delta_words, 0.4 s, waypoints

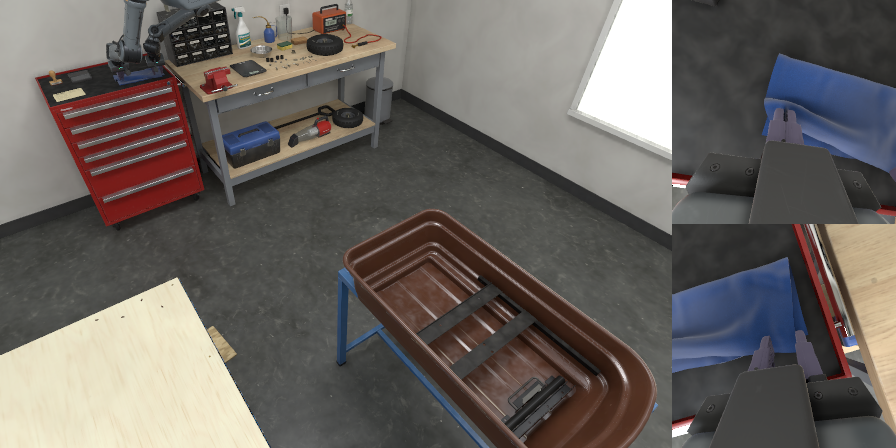R -1045 1052 2473, -24 85 48, 89 0 46, 32. L -1230 1051 2391, -32 85 41, 79 0 61, 3. Base. Camera 2049, 0 68 74, 100 0 0

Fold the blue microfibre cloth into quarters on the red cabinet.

R left 4 down 15 away 1 tipaway 2 cw 4 tipleft 1 close 5 L right 0 tipaway 0 close 3 B500500500
